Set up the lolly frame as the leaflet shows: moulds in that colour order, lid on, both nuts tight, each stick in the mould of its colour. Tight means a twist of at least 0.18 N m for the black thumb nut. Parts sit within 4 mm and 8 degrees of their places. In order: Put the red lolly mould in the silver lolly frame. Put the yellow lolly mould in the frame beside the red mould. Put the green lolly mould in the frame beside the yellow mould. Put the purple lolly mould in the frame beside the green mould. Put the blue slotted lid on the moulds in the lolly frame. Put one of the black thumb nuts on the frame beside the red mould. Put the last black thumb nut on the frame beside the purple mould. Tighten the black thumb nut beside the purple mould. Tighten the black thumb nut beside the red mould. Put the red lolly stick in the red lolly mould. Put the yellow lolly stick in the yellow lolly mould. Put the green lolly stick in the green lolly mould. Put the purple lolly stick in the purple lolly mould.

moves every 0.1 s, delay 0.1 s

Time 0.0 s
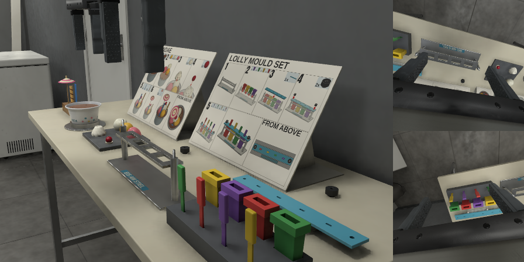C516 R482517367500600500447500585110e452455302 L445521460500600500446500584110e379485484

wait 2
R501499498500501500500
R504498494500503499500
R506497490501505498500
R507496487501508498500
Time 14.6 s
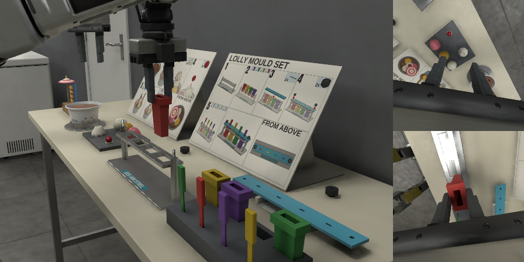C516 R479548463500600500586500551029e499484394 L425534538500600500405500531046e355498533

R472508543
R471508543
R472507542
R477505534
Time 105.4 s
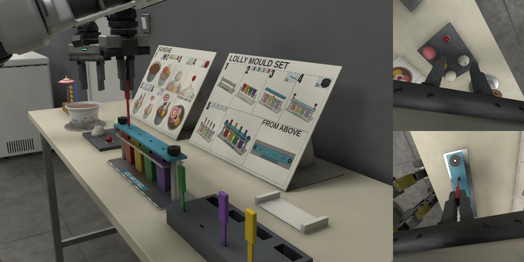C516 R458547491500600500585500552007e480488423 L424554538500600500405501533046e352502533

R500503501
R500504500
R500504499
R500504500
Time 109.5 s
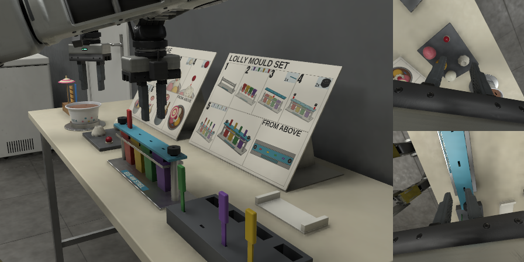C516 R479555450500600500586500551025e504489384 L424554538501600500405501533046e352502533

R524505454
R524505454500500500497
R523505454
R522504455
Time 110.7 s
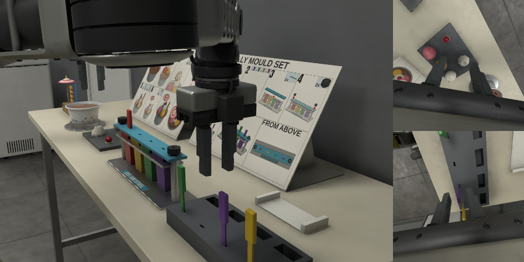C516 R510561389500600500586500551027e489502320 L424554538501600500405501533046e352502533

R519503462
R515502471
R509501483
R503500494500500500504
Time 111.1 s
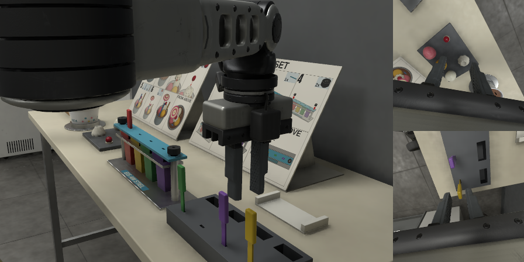C516 R518562371500600500586500551027e480506310 L424554538501600500405501533046e352502533

hold
R500500501500500500497
hold
hold
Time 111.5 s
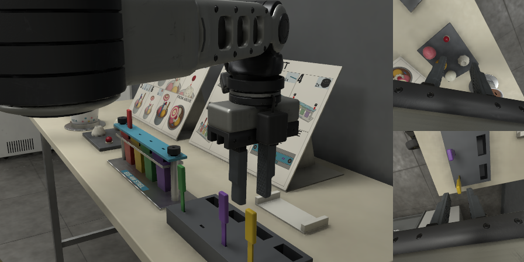C516 R519562371500600500586500552029e479506310 L424554538500600500405501533046e352502533

R500507501
R500515501500501499500
R500518501
R500517500500500500500
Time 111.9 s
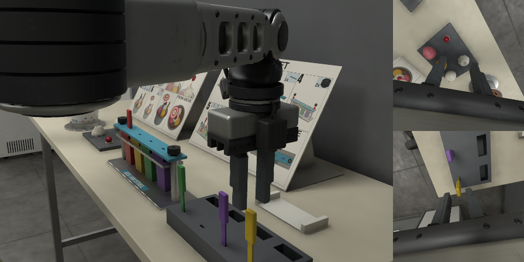C516 R519565371500600500586500551028e480507310 L424554538500600500405501533046e352502533

R500515500
R499512500
R500507500
hold
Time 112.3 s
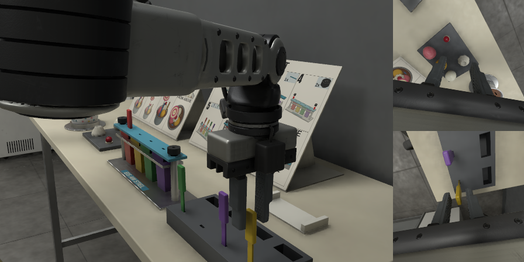C516 R519572371500600500586500551028e480507311 L424554538500600500405501533046e352502533

R500500500
R500499500500500500472
hold
R500500500
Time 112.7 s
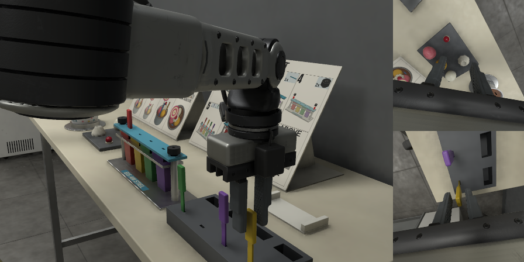C516 R519572371500600500586499551007e480507311 L424554538500600500405501533046e352502533

hold
hold
hold
R499487500
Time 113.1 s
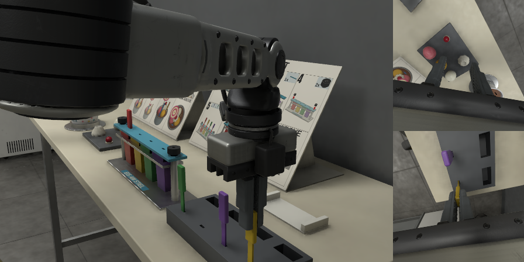C516 R519572371501600500586499551007e480507311 L424554538500600500405501533046e352502533

R499473500
R498465500
R498462501
R499458503
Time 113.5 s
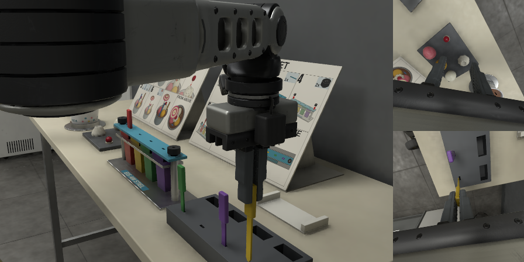C516 R518560371500600500586500551007e480507310 L424554538500600500405501533046e352502533

R498457506
R493461516
R488467528e516483517
R482475537
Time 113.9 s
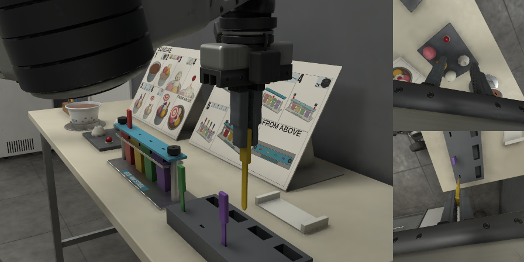C516 R516543376500600500586500551007e482504313 L424554538500600500405501533046e352502533

R479480543
R477486545
R477490546
R477495546e518478535
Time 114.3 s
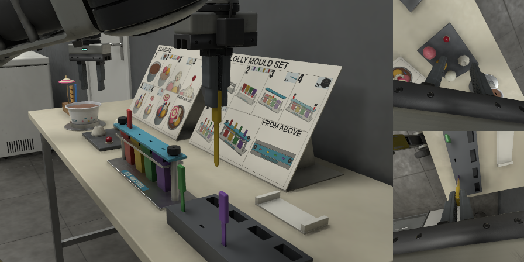C516 R507535395500600500586500551007e491495324 L424554538500600500405501533046e352502533

R478499546
R478500546
R478500547
R478502548
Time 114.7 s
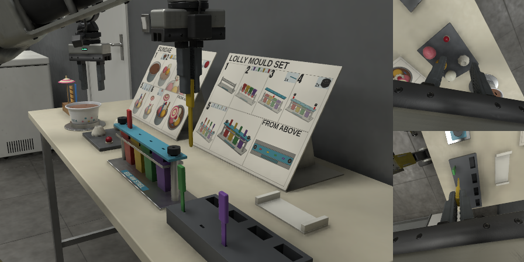C516 R496534415500600499586500551007e499486341 L424554538500600500405500533046e352502533

R478504549e507486551
R477505549
R477505548
R477507548
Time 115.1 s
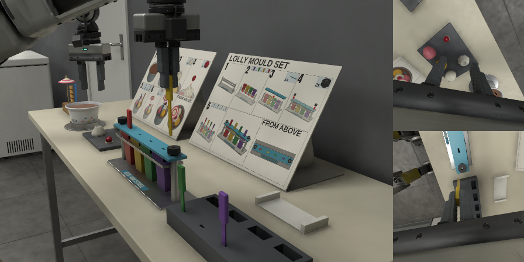C516 R486535436500600499586500551007e502480364 L424554538500600500405500533046e352502533

R478508548
R478509547e490498550
R478508547
R478509547
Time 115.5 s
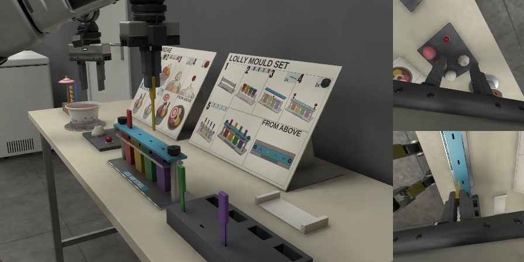C516 R475539460500600499586500551007e498479392 L424554538500600500405500533046e352502533

R480510546
R484509538
R488508528
R494507515
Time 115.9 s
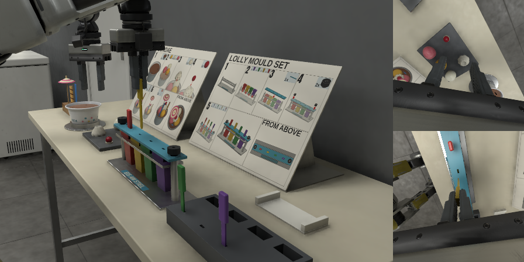C516 R467543477500600500586500551007e491483409 L424554538500600500405500533046e352502533

R499508505
R501506500
R501504499
hold
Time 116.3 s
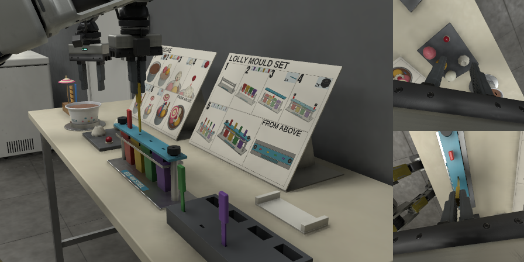C516 R466546478500600500586500551007e490484410 L424554538500600500405501533046e352502533

R500501500
hold
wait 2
R499500501
R499501501
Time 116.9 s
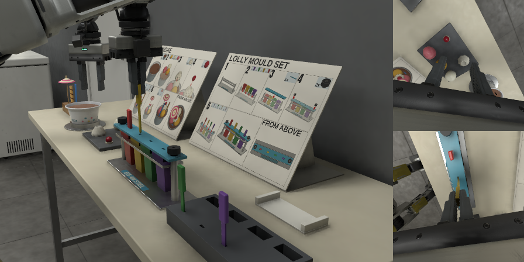C516 R466546478500600500586500551007e490484410 L424554538500600500405501533046e352502533

R499502501
R500503500
R500504500
R500504500
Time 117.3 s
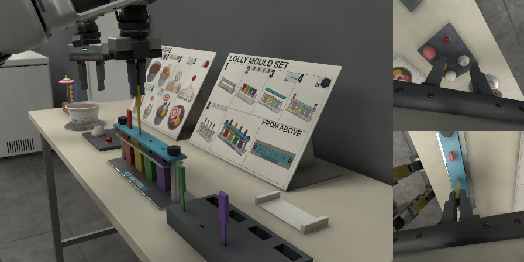C516 R466547478500600500586500551007e490484411 L424554538500600500405501533046e352502533

R500504500
R500503499
R500502499
hold
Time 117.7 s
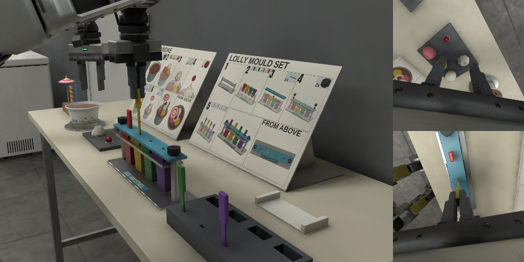C516 R466549478500600500586500551007e491485411 L424554538500600500405501533046e352502533

hold
hold
R500513500
R500526500
R500531500
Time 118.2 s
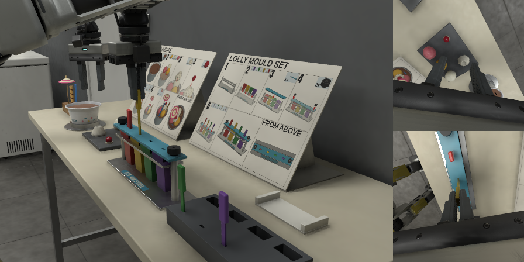C516 R466551478500600500586500551007e491486411 L424554538501600500405501533046e352502533

R499529501
R499522500
R500514500
R500507500
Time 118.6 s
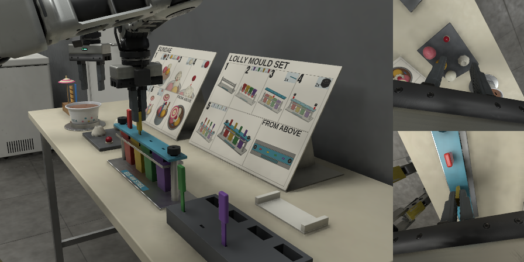C516 R466563478500600500586500551007e491492412 L424554538500600500405501533046e352502533

hold
hold
R500501500500500500517
hold
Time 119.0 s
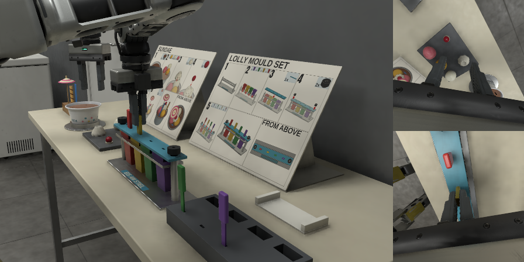C516 R466565478500600500586500551007e492493412 L424554538501600500405501533046e352502533

hold
hold
R500492500
R500480500
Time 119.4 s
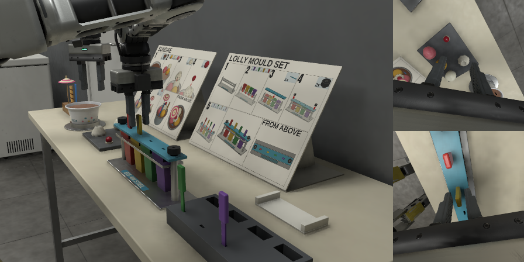C516 R466565478500600500586500551024e492493413 L424554538500600500405501533046e352502533

R502475496e500484494
R506481487e505485486
R511489475500500500504
R515495462
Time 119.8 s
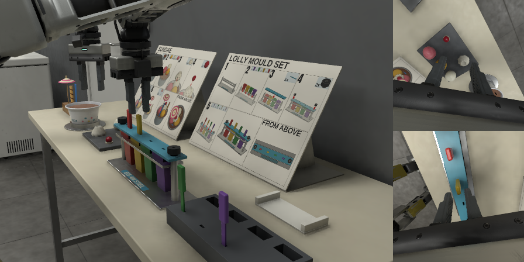C516 R468556474500600500586500551024e494487406 L424554538501600500405501533046e352502533

R518500453
R519503449
R520504449
R522504450
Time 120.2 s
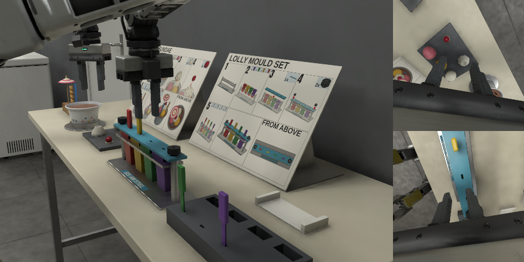C516 R476556454500600501586499551028e503486385 L424554538501600500405501533046e352502533

R522505450e507500448
R521507450
R521508451
R521508450
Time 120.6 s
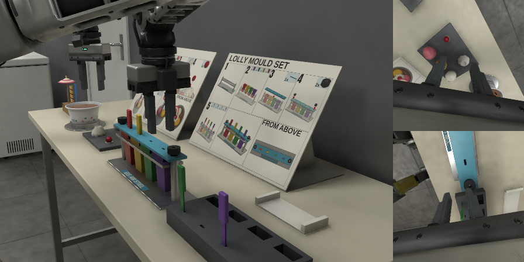C516 R484558435500600501586499551028e505487367 L424554538501600500405501533046e352502533

R519508455
R514508465
R509506478
R504502491
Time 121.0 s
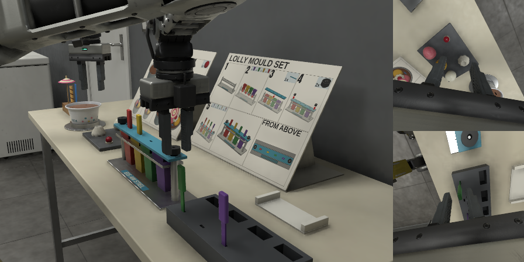C516 R492562415500600501586500551028e502492345 L424554538501600500405501533046e352502533

hold
hold
R501507501
R502514501
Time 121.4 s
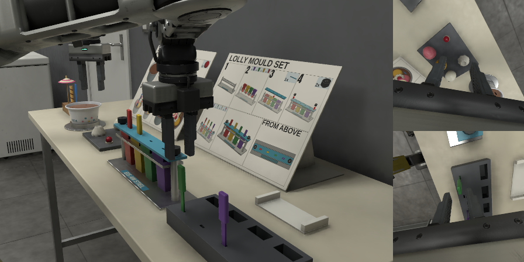C516 R493562413500600500586500551028e502493343 L424554538500600500405501533046e352502533

R501517501499499500500
R501516500e502502505
R501515500500500500500
R500512500
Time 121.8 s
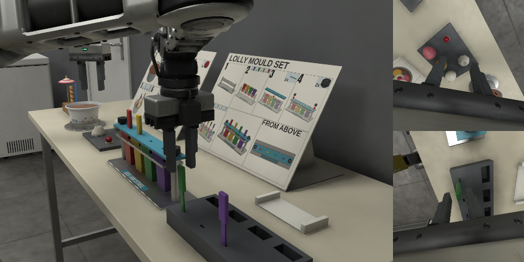C516 R494570413500600499585500552028e503495345 L424554538500600500405501533046e352502533

R499508500
hold
hold
R500499500500500500472
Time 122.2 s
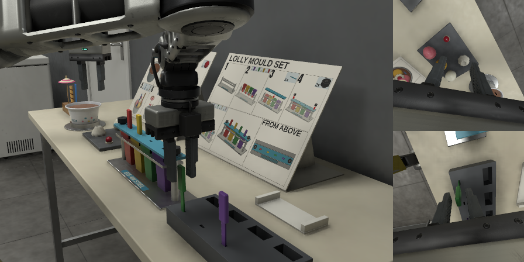C516 R494572413500600499586500552028e503496346 L424554538501600500405501533046e352502533

hold
hold
hold
hold
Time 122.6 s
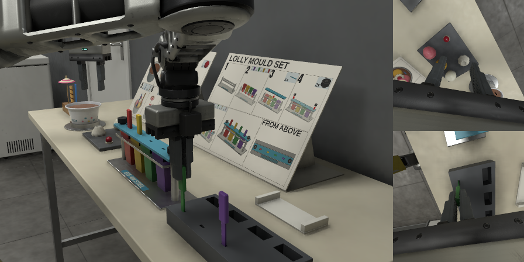C516 R494572414501600500586500552007e503496345 L424554538500600500405501533046e352502533

hold
R500488499
R500475499
R500467500
R499463503
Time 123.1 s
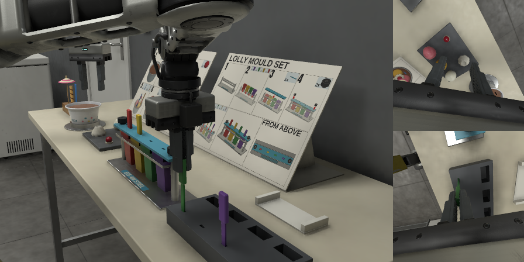C516 R494567413500600500586500552007e502494344 L425554538500600500405501533046e352502533

R497458511
R493457519e500476517
R489462529e501474529
R487470538
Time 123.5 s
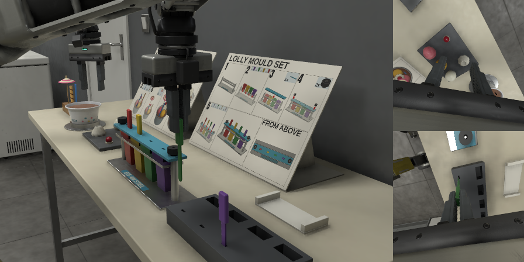C516 R492549418500600499586500552007e501486347 L425554538500600500405501533046e352502533

R484479543
R482487545
R481495547
R481500548e494492550
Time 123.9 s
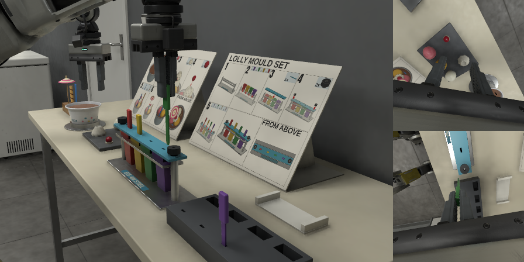C516 R484539438500600499586501552007e501478372 L424554538500600500405500533046e352502533

R482506548
R483511546
R486514537501501500500
R490513526
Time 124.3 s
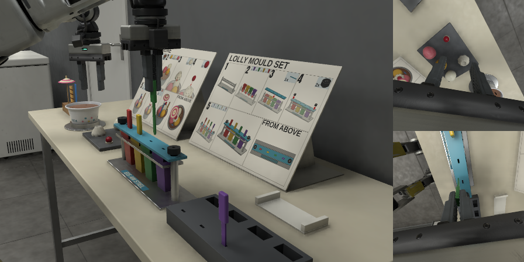C516 R477541456500600499586501552007e498477389 L424554538500600500405501533046e352502533

R495510513
R499508504
R501506501
R501504501
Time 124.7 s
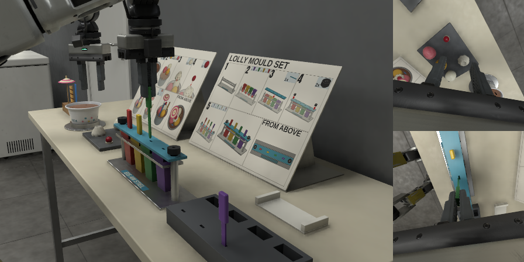C516 R474546464500600499586500551007e497480396 L424554538500600500405501533046e352502533

hold
hold
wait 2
R499501501500499500500
hold
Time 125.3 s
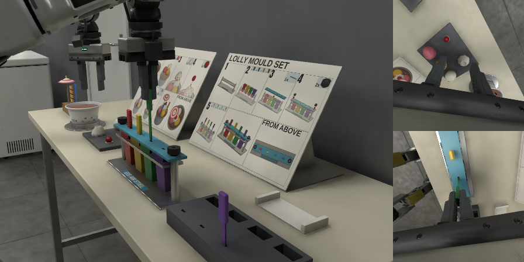C516 R474547464500600500586500551007e497481397 L424554538500600500405501533046e352502533

R500502501
R501503500
R500504500
R500504500
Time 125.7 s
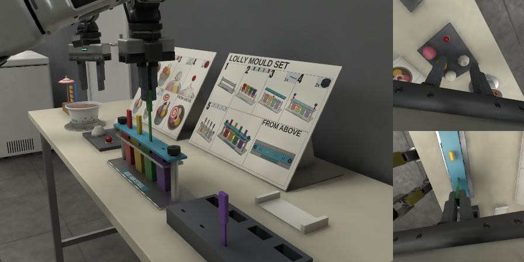C516 R474548464500600500586500552007e497481397 L424554538500600500405501533046e352502533

R500504499
R500503499
hold
hold
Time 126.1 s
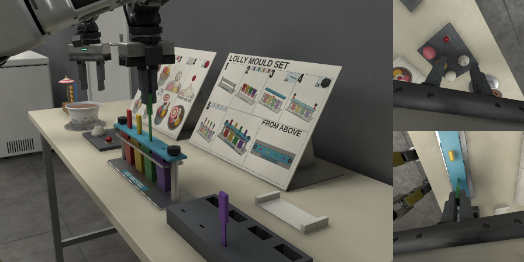C516 R474549464500600500586500552007e497482397 L424554538500600500405501533046e352502533

hold
R501513500
R501526500
R500531500
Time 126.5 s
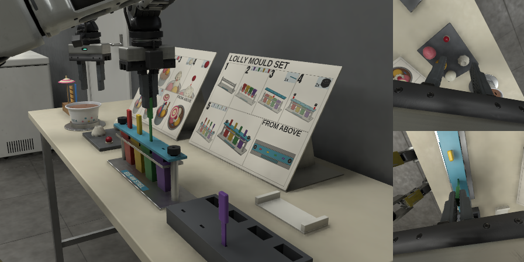C516 R474555464500600499586500552007e498484398 L424554538501600500405501533046e352502533

R500529500
R500522500
R500513501e500503502
R500506500
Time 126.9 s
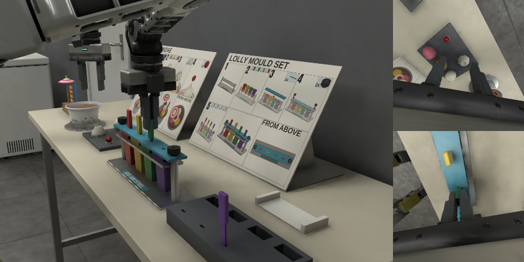C516 R474564464500600499586500552007e498489399 L424554538500600500405501533046e352502533

hold
hold
R500500500
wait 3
R500500500500500500517
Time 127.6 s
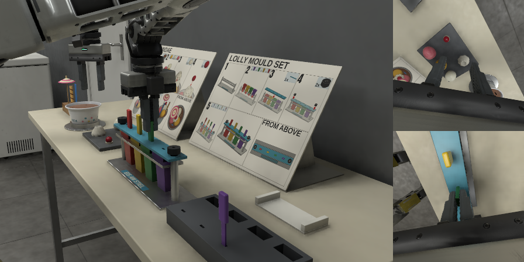C516 R474565464500600499586500552007e498489400 L424554538500600500405501533046e352502533

hold
hold
hold
hold
R500490501
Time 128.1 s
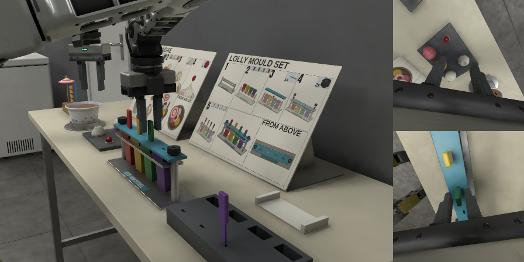C516 R474565464500600499586500552024e498489400 L424554538500600500405501533046e352502533

R499479501
R501477494
R506482485500500500504
R513487473
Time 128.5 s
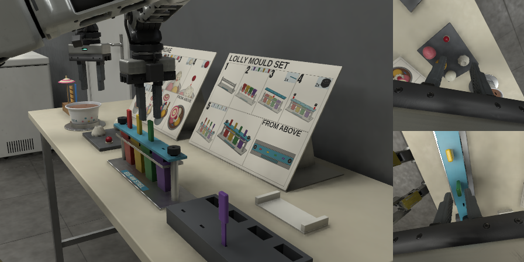C516 R475556461500600500586500552028e499484395 L424554538501600500405501533046e352502533

R519489462500500500497
R521491455
R521493453
R520497453e504499449
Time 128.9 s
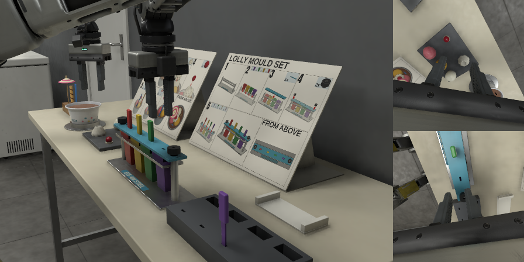C516 R484552443500600500586500552025e503483375 L424554538501600500405501533046e352502533

R520500454e500501450
R521501454e497505450
R522501453499500500505
R522503453
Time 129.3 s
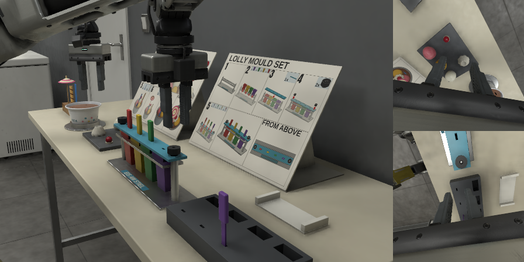C516 R492552425500600500586500552025e503484358 L424554538501600500405501533046e352502533

R523505452500501500497
R522507453
R521510454499500500500
R520513455
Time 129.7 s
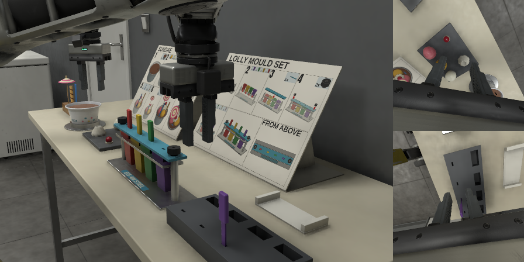C516 R502554404500600501586500551027e498491335 L424554538501600500405501533046e352502533

R519515456
R515515464
R511514475500500500504
R507509487
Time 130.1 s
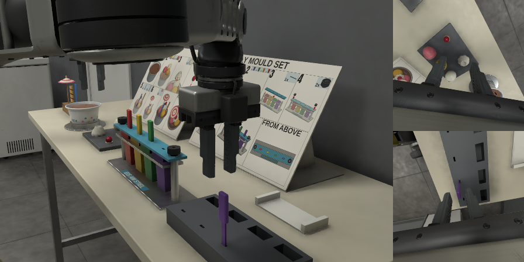C516 R510561387500600500586500551027e489500319 L424554538501600500405501533046e352502533

R503503496499500500497
hold
hold
hold
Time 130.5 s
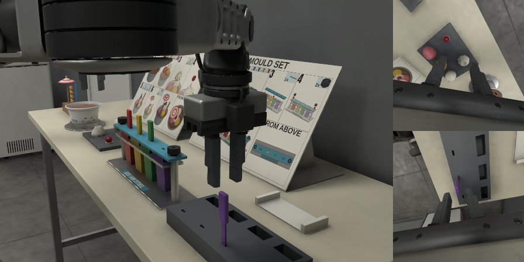C516 R511562385500600500586501551028e487502317 L424554538500600500405501533046e352502533

hold
R499506500
R498513499
R499517499
R500516499e500501499
